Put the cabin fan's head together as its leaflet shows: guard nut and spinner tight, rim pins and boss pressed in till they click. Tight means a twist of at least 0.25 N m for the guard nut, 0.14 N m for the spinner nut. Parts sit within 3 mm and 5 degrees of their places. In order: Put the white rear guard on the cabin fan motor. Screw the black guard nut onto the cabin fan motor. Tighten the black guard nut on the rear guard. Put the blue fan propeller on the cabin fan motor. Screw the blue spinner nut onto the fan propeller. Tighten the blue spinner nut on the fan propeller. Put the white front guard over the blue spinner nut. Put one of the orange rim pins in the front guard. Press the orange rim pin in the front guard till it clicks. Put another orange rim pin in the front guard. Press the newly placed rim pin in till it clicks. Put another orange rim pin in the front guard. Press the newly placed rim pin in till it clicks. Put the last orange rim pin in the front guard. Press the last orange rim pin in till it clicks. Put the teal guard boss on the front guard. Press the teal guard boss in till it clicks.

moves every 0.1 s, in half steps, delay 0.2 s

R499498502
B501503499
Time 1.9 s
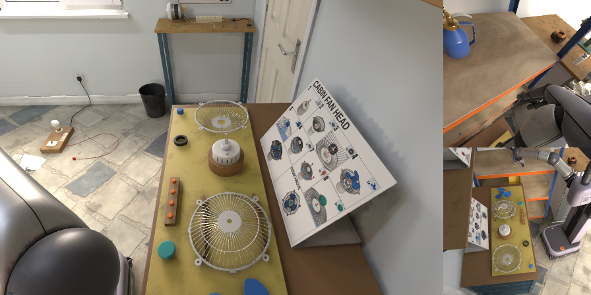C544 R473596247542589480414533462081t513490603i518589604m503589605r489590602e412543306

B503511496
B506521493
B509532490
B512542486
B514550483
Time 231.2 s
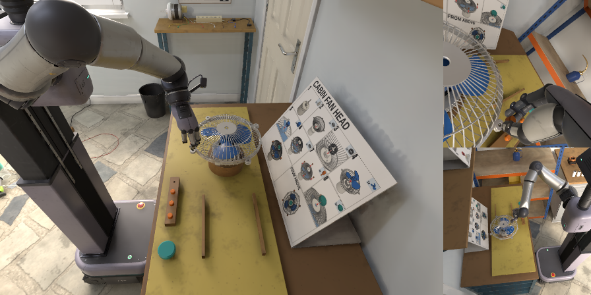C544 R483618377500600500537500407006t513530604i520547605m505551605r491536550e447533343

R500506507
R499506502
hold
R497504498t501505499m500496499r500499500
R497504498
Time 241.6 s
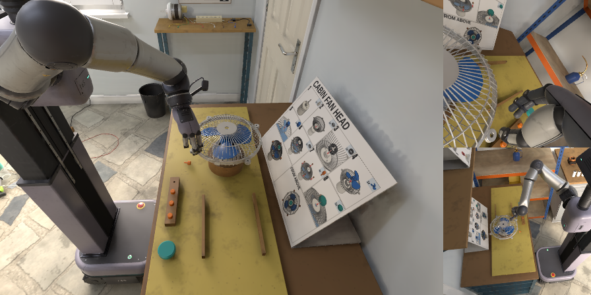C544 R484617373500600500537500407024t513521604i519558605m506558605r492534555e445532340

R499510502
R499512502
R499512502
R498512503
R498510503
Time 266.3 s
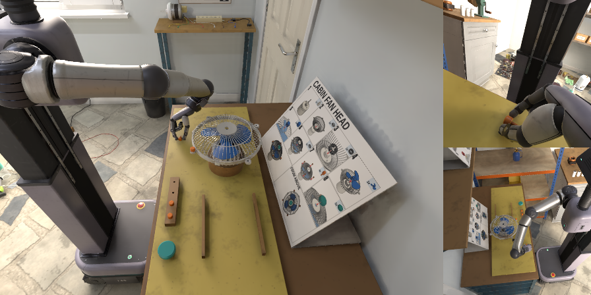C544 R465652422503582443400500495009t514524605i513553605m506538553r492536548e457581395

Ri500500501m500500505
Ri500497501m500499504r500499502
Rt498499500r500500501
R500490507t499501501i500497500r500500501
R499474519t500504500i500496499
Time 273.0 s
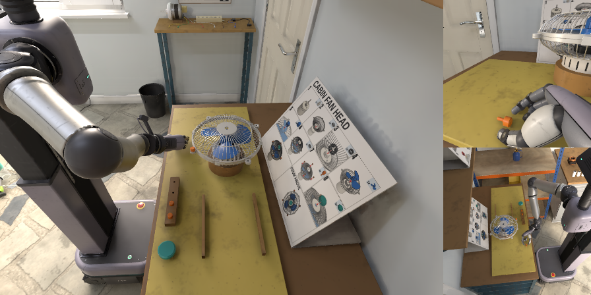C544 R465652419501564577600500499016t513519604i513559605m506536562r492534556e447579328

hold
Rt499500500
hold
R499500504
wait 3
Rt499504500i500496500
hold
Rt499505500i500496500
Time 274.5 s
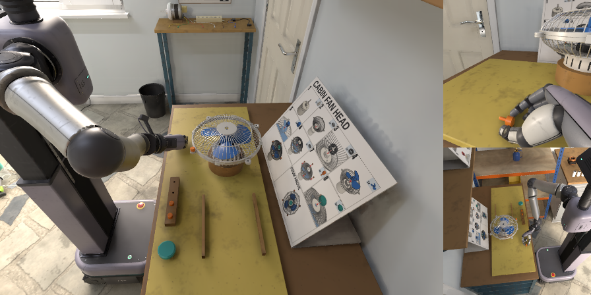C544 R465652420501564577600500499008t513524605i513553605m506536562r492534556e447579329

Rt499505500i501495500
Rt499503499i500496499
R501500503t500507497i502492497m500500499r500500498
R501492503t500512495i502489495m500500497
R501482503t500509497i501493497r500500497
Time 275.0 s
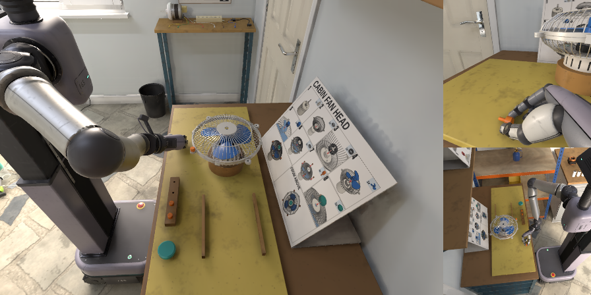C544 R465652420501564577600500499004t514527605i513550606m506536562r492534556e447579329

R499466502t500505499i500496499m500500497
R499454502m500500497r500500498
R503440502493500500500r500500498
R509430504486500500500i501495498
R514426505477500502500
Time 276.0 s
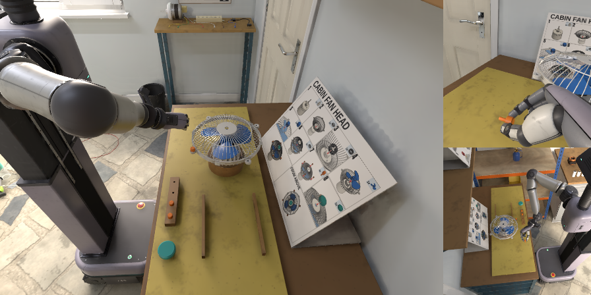C544 R469632419501578563600500499003t513527605i513550605m506536557r492535550e449557331

R517434504466500501500
R518436502466500501500
R518440502466500501500
R519446503467500502500
R518462505468502500500e465426573
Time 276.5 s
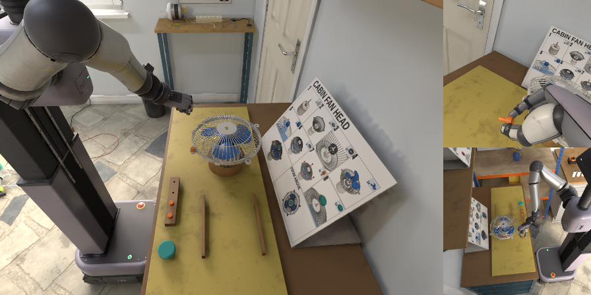C544 R473618419500591542600500499004t513527605i513550605m506537556r492535550e447531344

R518478505468502500500e474448574
R518492505467500502500e483462575
R519496503466500501500e486470575
R519498503466500501500
R519498503467500499500
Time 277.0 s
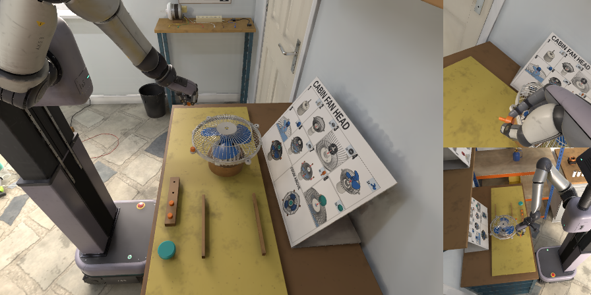C544 R478612419500598518600501498004t513527605i513550605m506537556r492535550e439516360

R519500503467500502500
R519500503467502502500t501505499
R519500503467502502500
R519500503467500499500
R517500504467500499500
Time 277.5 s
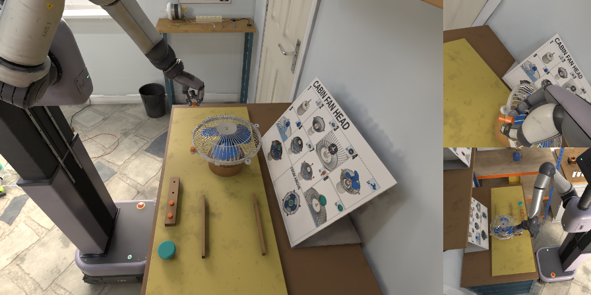C544 R482612419499600493600501498004t513527605i513550605m506537556r492535550e437513374

R517500504467500499500
R517500504468500500500
R519500503467500502500
R519500503467500502500
R519500503467500499500
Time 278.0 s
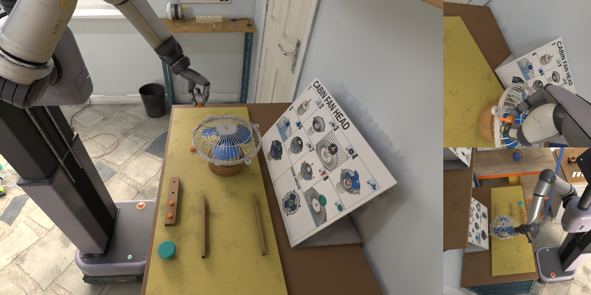C544 R486612418499595469600500497004t513527605i513549605m506537556r492535550e439515385

R518502502467500499500e514530536
R518502502468500500500e523536527
R518504502470500502500e529540517
R516508501473500501500e530542513
R512520501478500500500e532546507
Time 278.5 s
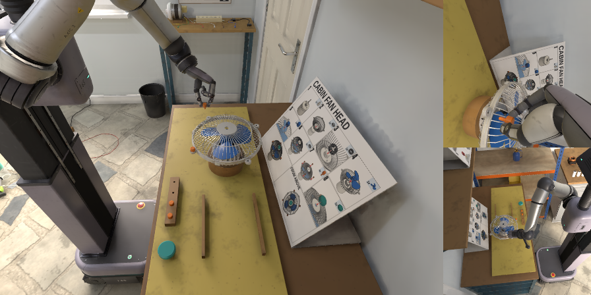C544 R491612418498583444600500497004t513527605i513549605m506537556r492535550e443523394

R507530500486500500500t501506498i500496499e533548501
R502532501e529540496
R500526500e522528493
Re511516495
hold
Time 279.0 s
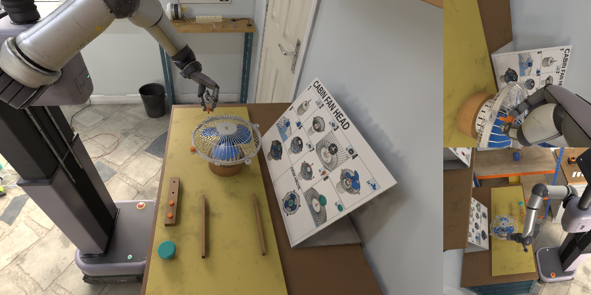C544 R493617418498577436600500497003t514528604i513550605m506537556r492535550e448531395

hold
hold
Rt501504499
hold
hold
R498500499
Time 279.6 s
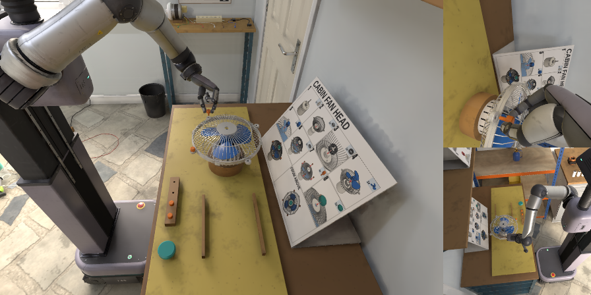C544 R493619418498577436600500497003t514528604i513550605m506537556r492535550e450533394

hold
hold
R497502498
R496506495
R498508496
R498506499
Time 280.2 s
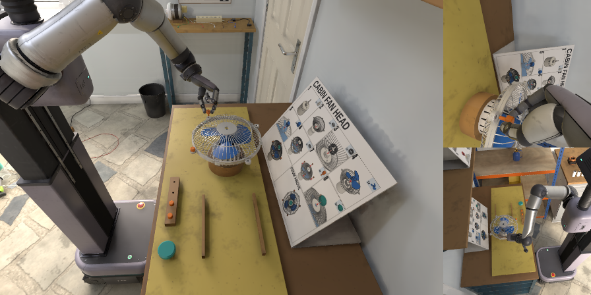C544 R493619418498577436600500497003t515528604i513550605m506537556r492535550e450533394

R498504499t499504499i501494498
R497504501
R497504501
hold
R500502500
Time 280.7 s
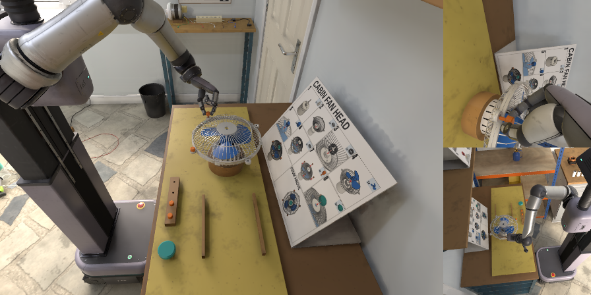C544 R493620417498577436600500497003t514528604i513549605m506537556r492535550e450534394

hold
hold
Rt499503499i500498500
hold
hold
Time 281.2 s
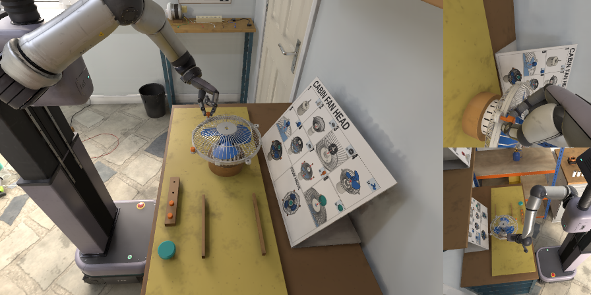C544 R493621417498577436600500497002t514529604i514548605m506537556r492535550e450534394

R497502501t500504499i501495498
R497506501e510510492
R497510501e514516490
R497510501e515518488
R498508499t501505499i501493498e510514492
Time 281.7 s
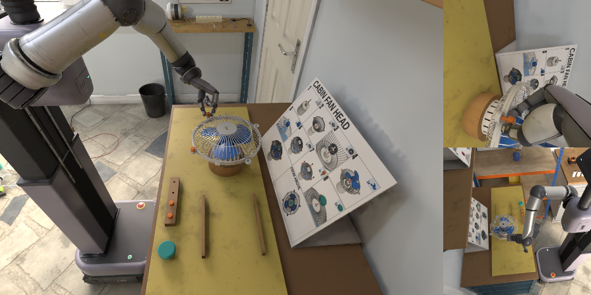C544 R493622417498577436600500497003t513528604i513550605m506537556r492535550e451535393

Rt501507499i501491498m500500499r500500499
Rt501505499i501495499
Rt501507498i501494498r500501498
Rt501504499m500500499
Rt500503499i500497499
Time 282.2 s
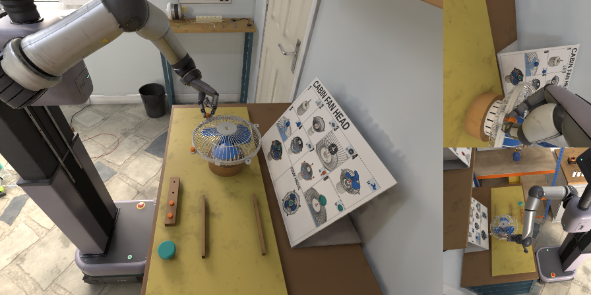C544 R493623417498577436600500497000t513529604i514547605m506537555r492535549e453537392

Rt500501500i500499500r500499501
R499496502t500497500i500503500m500500501
Rt500496500i500505500
R501492503t500495500i499506500
R499478509t500493500i499509500m500500502r500500502
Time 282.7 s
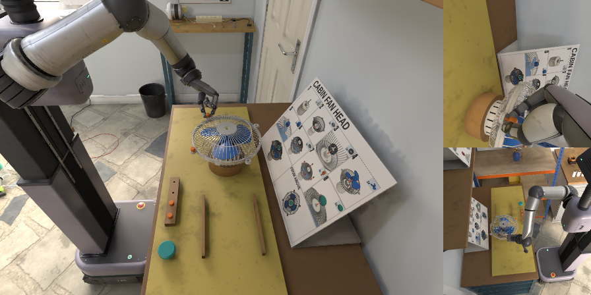C544 R493623417498577436600500497002t513528604i514549604m506537555r492535549e453537392

R499462516501500498500t500491500i499510501m500499503r500499504
R499438519507502497500m499499504r500499504
R499422516515504496500m499499504r500499504
R499420504527506496500m499500504
R499432494536508493500m500500502
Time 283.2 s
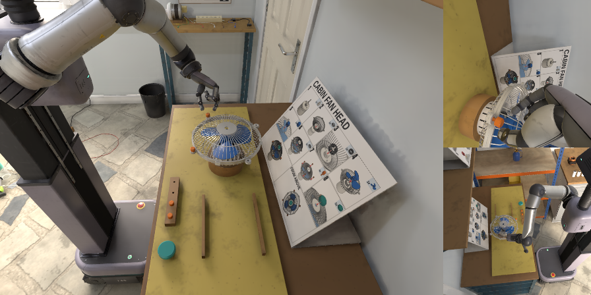C544 R493615420498578438600499497017t513519604i513560605m505536559r492534553e451534392

R499456487543510493500m500500502
R497476486546510492500
R497490486545512494500
R497496486545512494500
R497498486542512495500
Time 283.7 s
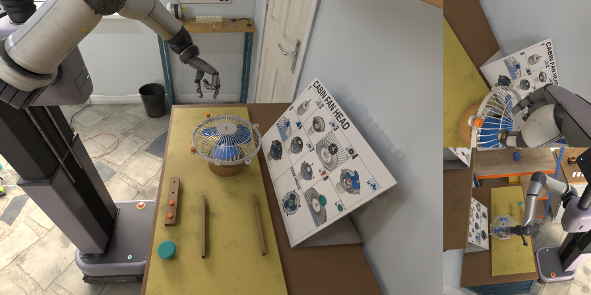C544 R493605419499593463599497490018t513518604i513561605m505536562r492533555e449525378

R497498486538510497500
R498498489533508498500
R498498492527506499500
R499500494520506499500
R499500497513504499500
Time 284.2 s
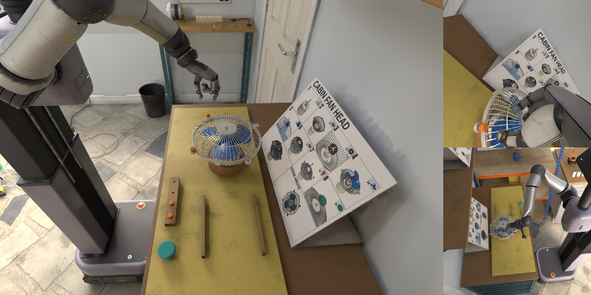C544 R493605417500600494598499481018t513518604i513561605m505536562r492533555e447524361

R498500499507502500500
hold
hold
hold
Ri500502500
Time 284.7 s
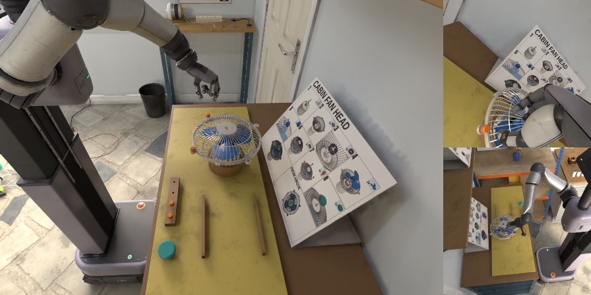C544 R493605416500600500598500479018t513518604i513561605m505536562r492533555e447524358

Rt500494501i501509501m500501509
Rt500483501i502518501m499511528
Rt500476500i504523499m499537540
Rt500477498i505519498m500549533
Ri505512498m501539516
Rm501522502
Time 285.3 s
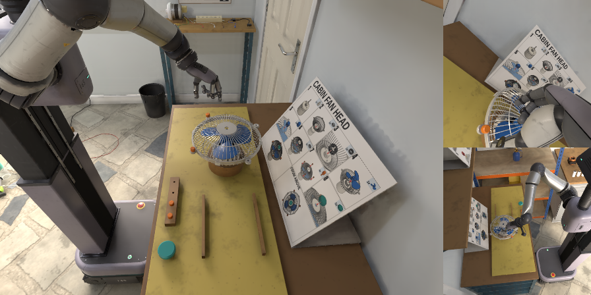C544 R493605416500600500598500479056t513499605i515581606m504555598r492533555e447524358

Rm501510499
hold
hold
hold
R499498502500514500500t500511501i500494501m500493500
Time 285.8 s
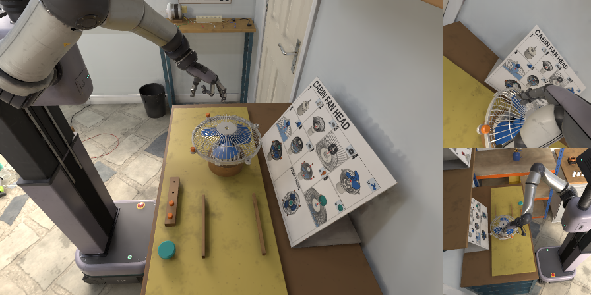C544 R493605416500600500598500479081t513489603i519589604m505589605r492533555e447524358

R499498502500530500500t500517501i500488501m500487500
R499498502500550500500i500488500m500487500
R498500503500566500500t500512500m500487500
R498500503500584500500t500514500i501493499m500488500
R498500503498598499500t500514500i501489500m500488500
R498498503498608499500t500511500i500487500m500488500
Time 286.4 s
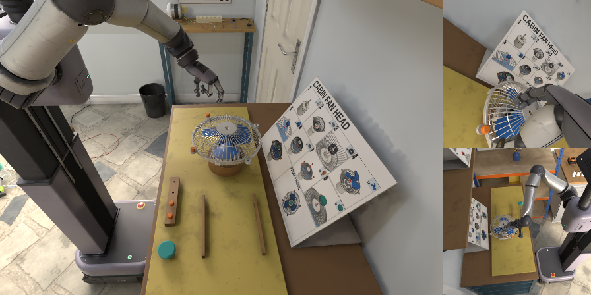C544 R493605416500600500586500449054t513507604i519575605m505573605r492533555e449525367

R498498503498614499500t500503500i500488500m500493500
R499498502500616500500t500502500i500495500m500495500
R499500502500616500500t500502500i500495500m500497500
R499500502500616500500i500499500
R499500502499616502500i500498500
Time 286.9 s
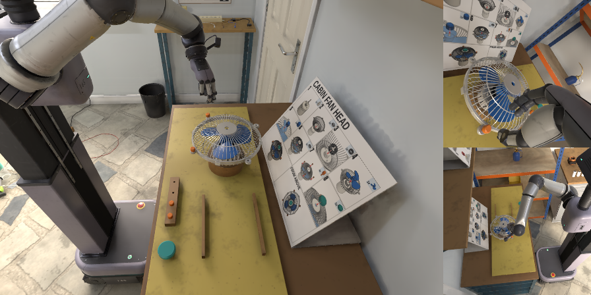C544 R493605417500600500528500404029t513519604i520560605m505560605r492533555e452530380

R499498502500616500500t500503500i500498500m500498500
R499502502500614500500t500499500i500499500m500501500
R498512499500608500500t500499500m500500501
R498524499500598500500t500499500m500501500
R498540499500580500500m500499500
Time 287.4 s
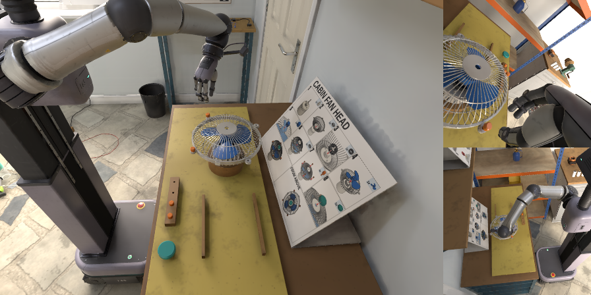C544 R493605417500600500443500418023t513522604i520557605m505557605r492533555e456541386

R497548501500560500500
R497546501500536500500
R499536502
R499522502
hold
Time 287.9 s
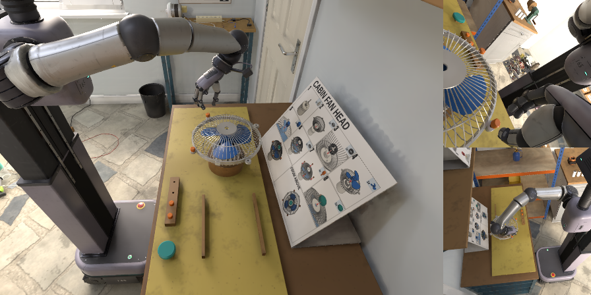C544 R493613417500600500408500461024t513521604i520558605m505557605r492533555e460550384

R497502501500500500500
hold
hold
R497498501
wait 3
R497502501
R497506501
R491508499
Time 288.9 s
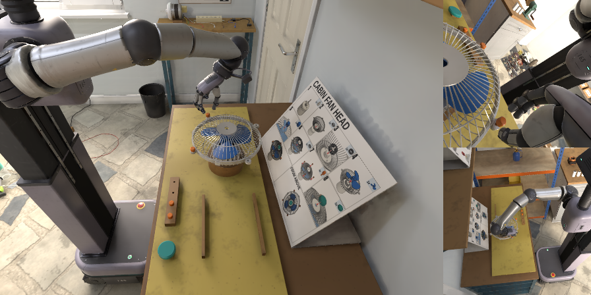C544 R493616417500600500407500463024t513521604i520558605m505557605r492533555e460551384

R483506496
R480502494
R478498493
R482498495
R486498495
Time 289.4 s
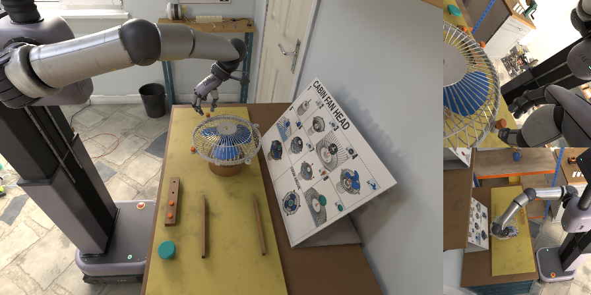C544 R491617416500600500407500463024t513521604i520558605m505557605r492533555e460550382

R489500498498500499500
hold
R497498501
hold
hold
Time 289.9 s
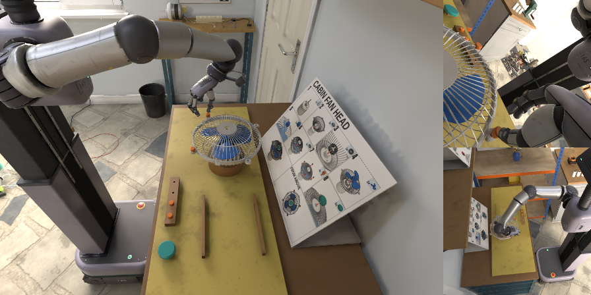C544 R488617415500600500407500463024t513521604i520558605m505557605r492533555e460548379

R499502502
R500504500502500501500
R500508500
R498510499
R497512501
R497514501
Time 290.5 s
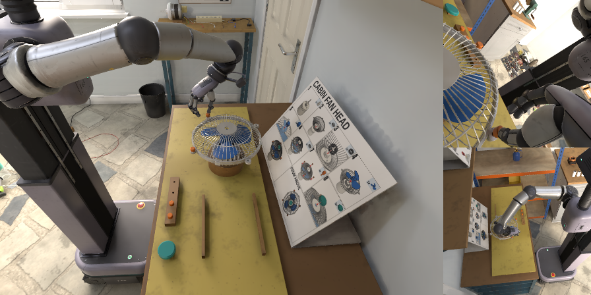C544 R489618415500600500407500463024t513521604i520558605m505557605r492533555e460549379

R497516501t500501500
R497516501
R496514499t501503500
hold
Rt501503500
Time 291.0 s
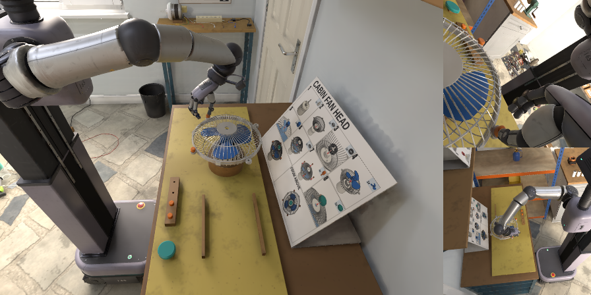C544 R489620415500600501407500464025t512519604i520558605m505557605r492533555e460550379

R497504501
hold
hold
R497484501t501503500
R497466498500498500500e493474500
R491446484499490494500e487450484
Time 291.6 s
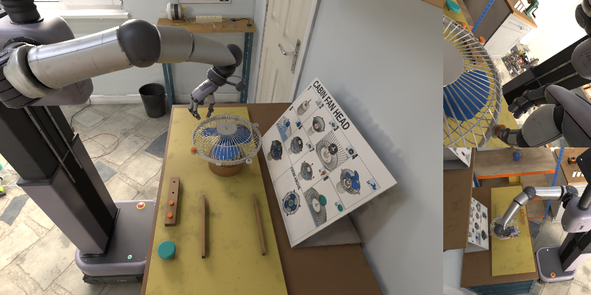C544 R489621415500600501407500464025t512520605i520558605m505557605r492533555e460550379

R485438466501482488500t500500499
R473450433500474478500t500499500
R462470402500472468500
R455488381500472461500t500499500
R451496373498472460500
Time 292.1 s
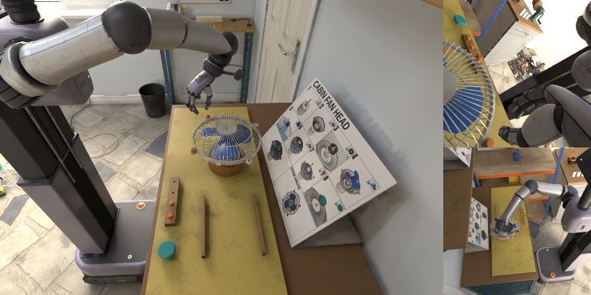C544 R487612410506600501411506455023t513522604i520558605m505557605r492533555e457539373

R449500372496472471500
R450500370493470486500
R455500371490470508500
R459498371489472527500
R462500371489472538500
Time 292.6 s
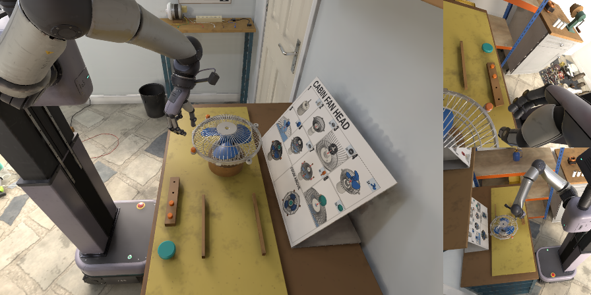C544 R479610382531595504427526437024t513521604i520558605m505557605r492533555e443525348

R463506376489472541500
R468536397490474537500
R476572421493478529500
R485600454493482517500
R495608479497488508500
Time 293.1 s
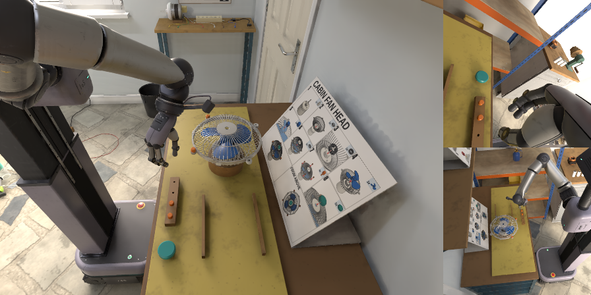C544 R469614352506600501440505420024t513521604i520558605m505557605r492533555e436529331

R498598496498492503500
R499582502500494500500
R496560502
R497542501
hold
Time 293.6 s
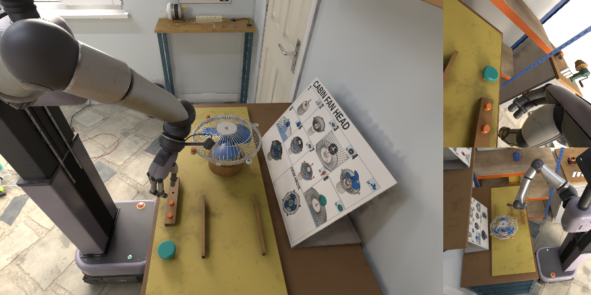C544 R468634348500600500446500416024t513521604i520558605m505557605r492533555e443537333

R499508502
hold
hold
hold
hold
R501506503
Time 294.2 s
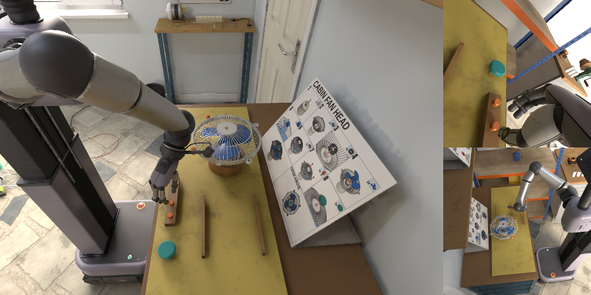C544 R468639348500600500447500415024t513521604i520558605m505557605r492533555e446540334

R501516503
R501526503
R499532502
R499530502
R498526503
R498520503
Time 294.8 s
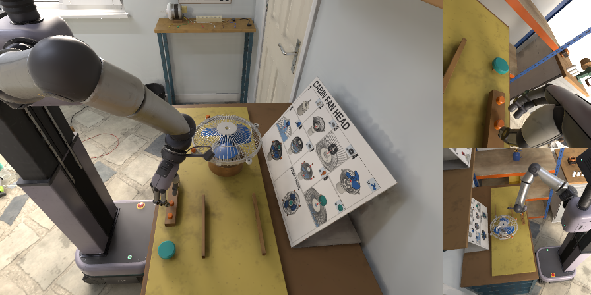C544 R468644348500600500447500415024t513521604i520558605m505557605r492533555e448544335

R499516502
hold
hold
hold
hold
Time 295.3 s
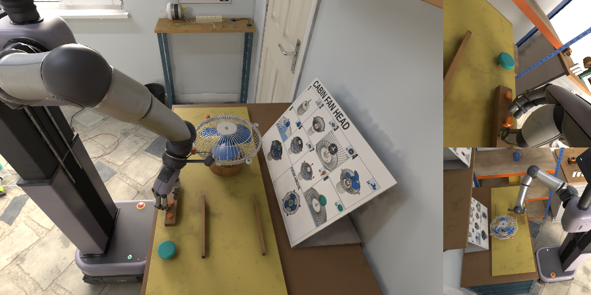C544 R468648348500600500447500415024t513521604i520558605m505557605r492533555e449546336

Rt500504500i500495500m500495500
hold
Rt500504500i500495500m500495500
Rt500504500i500494500m500495500
Ri500495500m500495500
Rt500504500i500494500m500495500
